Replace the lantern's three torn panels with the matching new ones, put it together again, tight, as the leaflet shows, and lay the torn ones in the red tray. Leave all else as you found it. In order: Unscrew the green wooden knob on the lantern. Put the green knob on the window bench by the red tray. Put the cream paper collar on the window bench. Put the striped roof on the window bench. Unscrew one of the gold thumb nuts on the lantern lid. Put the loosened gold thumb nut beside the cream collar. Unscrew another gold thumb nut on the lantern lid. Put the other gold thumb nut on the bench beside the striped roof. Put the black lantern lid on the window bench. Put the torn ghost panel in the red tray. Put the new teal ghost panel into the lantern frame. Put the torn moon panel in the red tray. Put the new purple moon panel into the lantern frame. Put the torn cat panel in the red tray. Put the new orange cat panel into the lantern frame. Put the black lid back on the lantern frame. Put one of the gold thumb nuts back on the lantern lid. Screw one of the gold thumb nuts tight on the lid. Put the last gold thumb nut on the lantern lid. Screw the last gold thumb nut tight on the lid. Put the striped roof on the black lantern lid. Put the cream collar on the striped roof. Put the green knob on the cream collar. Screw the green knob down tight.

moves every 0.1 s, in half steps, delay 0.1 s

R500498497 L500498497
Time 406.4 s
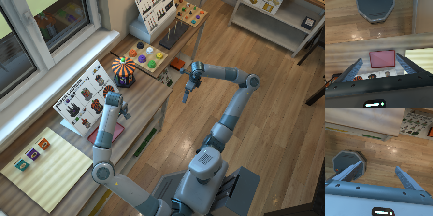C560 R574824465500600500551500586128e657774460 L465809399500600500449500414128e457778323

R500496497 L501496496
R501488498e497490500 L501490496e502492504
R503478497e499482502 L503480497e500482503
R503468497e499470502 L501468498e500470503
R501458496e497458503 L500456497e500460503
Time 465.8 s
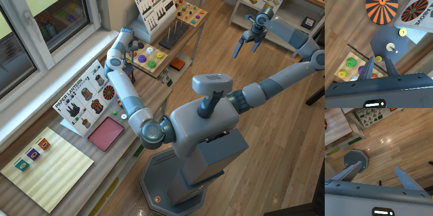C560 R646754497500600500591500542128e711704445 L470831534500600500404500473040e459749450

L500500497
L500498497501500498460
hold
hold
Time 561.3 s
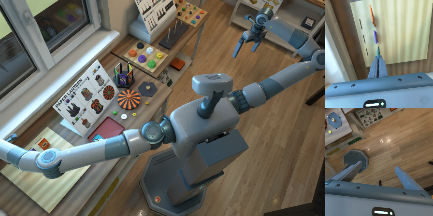C560 R645753497500600500591500542128e711704446 L330831348499600500583500444003e410747322

L506404500500498500500
L514406512500494500500
L524408531500488500500
L542414559498480499500
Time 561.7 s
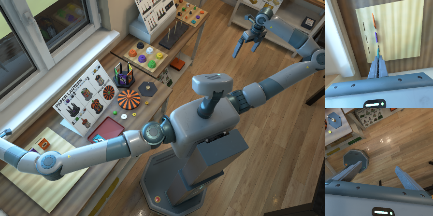C560 R645753497500600500591500542128e711704446 L331816349499600500583501445003e411746319

L559422585498472499500
L572428601498466499500
L577430607500464500500
L579428607501462498500
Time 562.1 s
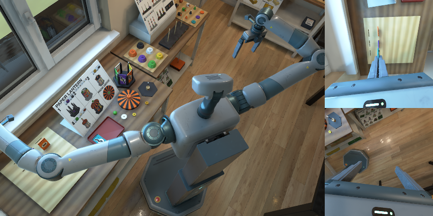C560 R645753497500600500591500542128e711704446 L339803361499600499590500456003e411745318

L580428610501462498500
L581428611501462498500
L583428613501464498500
L581430611501462498500
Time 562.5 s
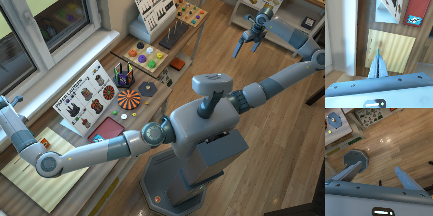C560 R645753497500600500591500542128e711704446 L351792378499600499597501476003e410743321

L580434610501462498500e486472556
L580436610501462498500e485468561
L580440610501462498500e485464566
L584448614501462498500
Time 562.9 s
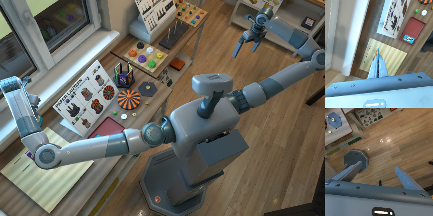C560 R645753497500600500591500542128e711704446 L363781396499600499600501497003e408739329

L589460618500462500500
L590476622500462500500
L593488622500462500500
L593496622501462498500
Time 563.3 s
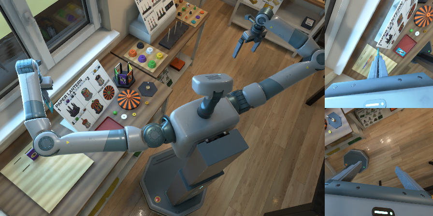C560 R646753497500600500591500542128e711704446 L377774415499600499598501518003e406734340

L595498620501462498500
L595500620501462498500e500472595
L593500622501462498500
L590496622503462500500
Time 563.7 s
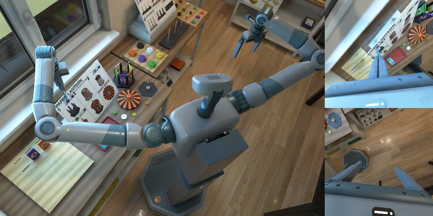C560 R646754497500600500591500542128e711704446 L392774435500600499592501539003e405731355

L589496621503464500500
L588498622503464500500
L588502622500464500500
L589500623500462500500
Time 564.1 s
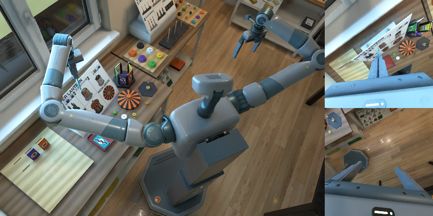C560 R646754497500600500591500542128e711704446 L406774455500600499582500557003e407727372

L589498623500462500500
L586496624502462501500e547478624
L585496622503462500500e552480624
L585498622503462500500e559484622
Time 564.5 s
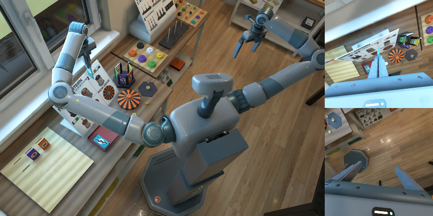C560 R646754497500600500591500542128e711704446 L420774475500600499568501573003e413724393

L586500624503462500500e568486624
L585508622502462501500
L583518621502462501500
L581536614502464501500
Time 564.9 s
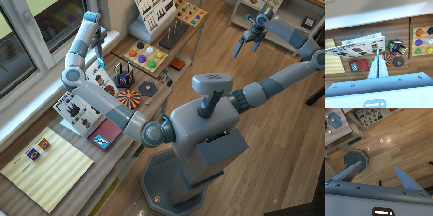C560 R646754497500600500591500542128e711704446 L434774496501600499551500586003e423721412

L578554609502464501500
L575570603502464501500
L572578601502462501500
L570580599503462500500
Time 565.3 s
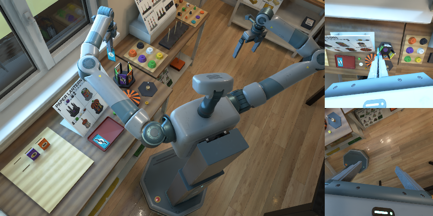C560 R646754497500600500591500542128e711704446 L447782514501600499532501595003e437724430

L566582598503464500500
L559588588502468501500
L548594573502472501500
L531592547
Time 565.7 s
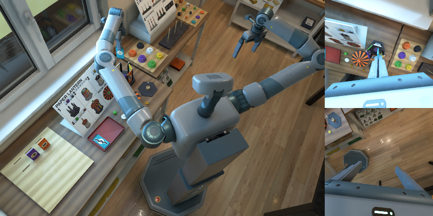C560 R646754497500600500591500542128e711704446 L459795530501600499513501599003e453731445

L515584523
L503564505
L497544497
L498524496
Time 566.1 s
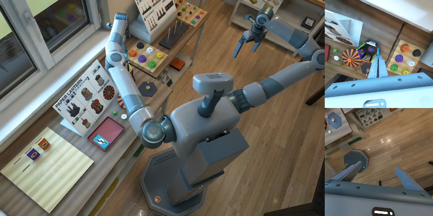C560 R646754497500600500591500542128e711704446 L463809537501600499505501600003e462740451

hold
hold
hold
hold
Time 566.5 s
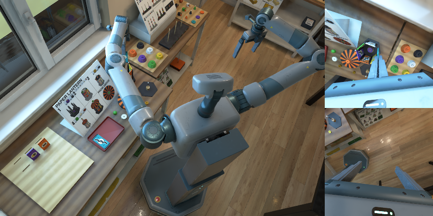C560 R646754497500600500591500542128e711704446 L463812537501600500505500600003e461742451

hold
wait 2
L498500493
L498500490
hold
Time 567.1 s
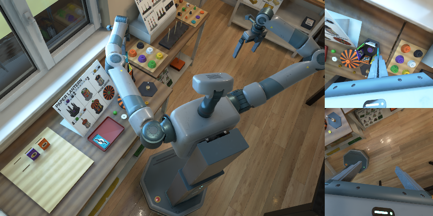C560 R646754497500600500591500542128e711704446 L463812537501600499505501600003e461742451

L498498493
hold
hold
L501500490500498500500
L500500484
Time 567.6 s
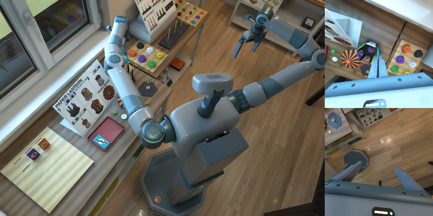C560 R646754497500600500591500542128e711704446 L462813536501600499505501600003e460742451

L499502483
L500502487
L501504490
L502508494
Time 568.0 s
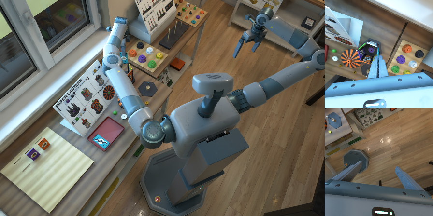C560 R646754497500600500591500542128e711704446 L462813535500600499504501600003e458742449

L501512496
L500516497
L498514496
hold
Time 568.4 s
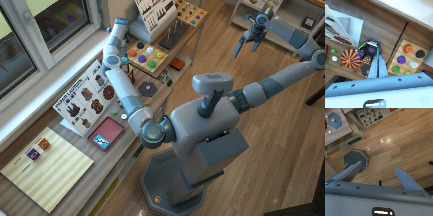C560 R646754497500600500591500542128e711704446 L463815534501600499504501600003e457743449

hold
hold
hold
L500520494
L500542494
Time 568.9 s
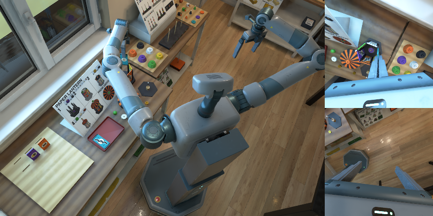C560 R646754497500600500591500542128e711704446 L463816534501600499504501600003e457743449

L500564494
L501572496
L501574496
L501572496
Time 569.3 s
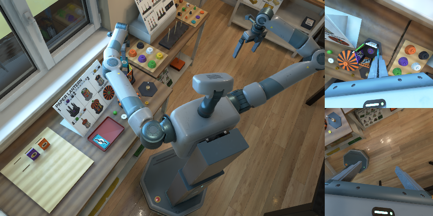C560 R646754497500600500591500542128e711704446 L463825534501600500504500600003e457748449

L501566496
L500556494
L498544496
L498530496
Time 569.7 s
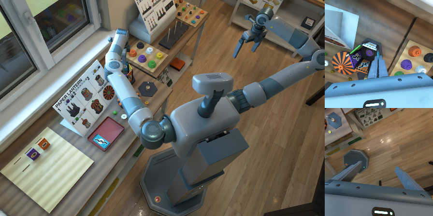C560 R646754497500600500591500542128e711704446 L463836534500600499504500600003e459754450

hold
L500506494
hold
hold
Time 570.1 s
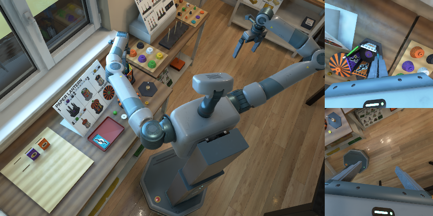C560 R646754497500600500591500542128e711704446 L463840534501600500504500600003e460757450

hold
L500498494500500500515
hold
hold
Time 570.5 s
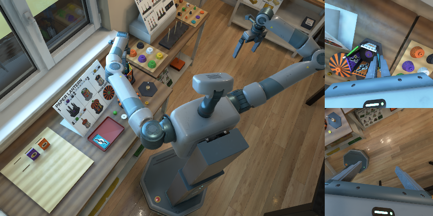C560 R646754497500600500591500542128e711704446 L463840534501600500504500600018e460757450

L500498497
hold
hold
hold
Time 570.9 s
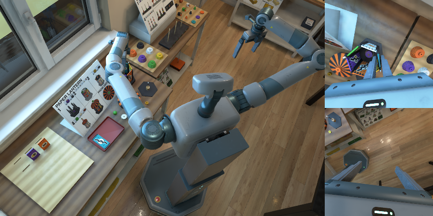C560 R646754497500600500591500542128e711704446 L463840534501600500504500600018e460757450

hold
L500468497
L500438497
L499412489
L499408470500500500504
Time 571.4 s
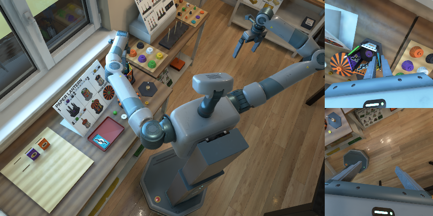C560 R646754497500600500591500542128e711704446 L463837534500600500504500600018e459755449

L496426436
L495452404
L495476380
L496492373
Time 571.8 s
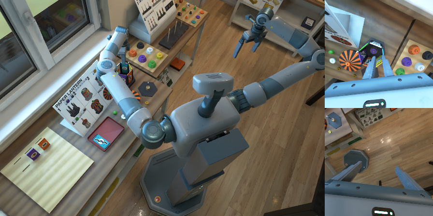C560 R646754497500600500591500542128e711704446 L462824527500600500504500600022e448747443

L499514394
L498534422
L499546455498500499503e478516476
L500546476e492522491
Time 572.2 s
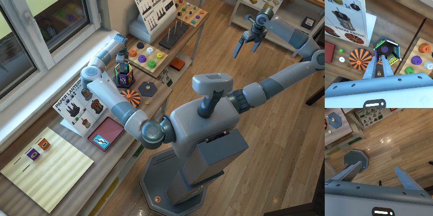C560 R646753497500600500591500542128e711704446 L462825510500600501504499600022e433745430

L499534489e502512501
L498518493498500499495e503510503
Le503502503
hold
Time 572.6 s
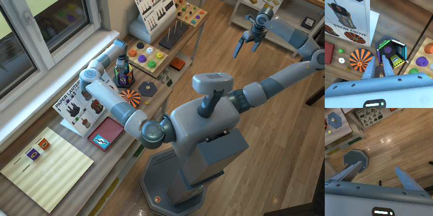C560 R646754498500600500591500542128e712704446 L462831507500600500504500600021e432747428

hold
hold
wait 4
L500498500
hold
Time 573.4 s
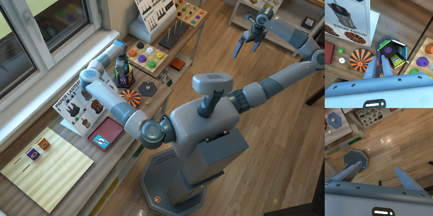C560 R646754497500600500591500542128e711704446 L462832507500600499504501600020e432747429

hold
hold
hold
L500522497
L500544497
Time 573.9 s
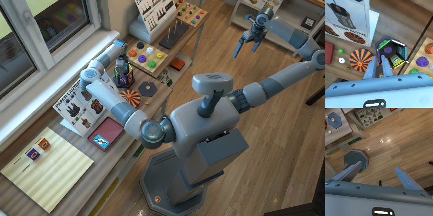C560 R646754497500600500591500542128e711704446 L462832507500600499504501600020e432747429

L500552497
L500540497
L500522497
hold
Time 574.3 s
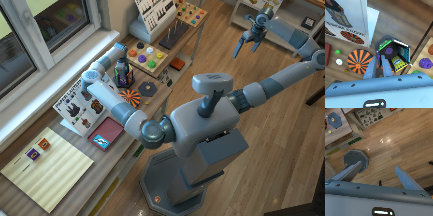C560 R646754497500600500591500542128e711704446 L462839507501600499504501600020e433751429

L500502497
hold
L500500497502500501480
hold
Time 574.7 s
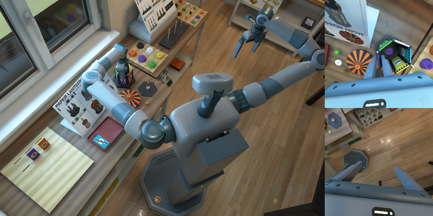C560 R646754497500600500591500542128e712704446 L462840507500600499504501600020e433752429

hold
hold
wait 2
L497470497
L497442497
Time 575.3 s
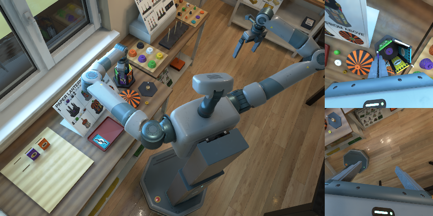C560 R646754497500600500591500542128e711704446 L462840507500600500504500600003e433752429

L498414499
L500402497
L500396497500500500500
L500394497
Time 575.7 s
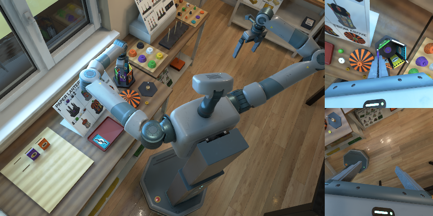C560 R646754497500600500591500542128e712704446 L462829507500600500504500600003e432746428

L500394497
L498396496
L497398492500504500500
L496406480498510499500
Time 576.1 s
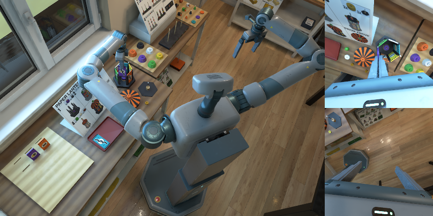C560 R646754497500600500591500542128e712704446 L462813507500600500504500600003e431738427

L494430458498524499500
L491458434498536496500
L490484416498544496500
L489496409497548495500
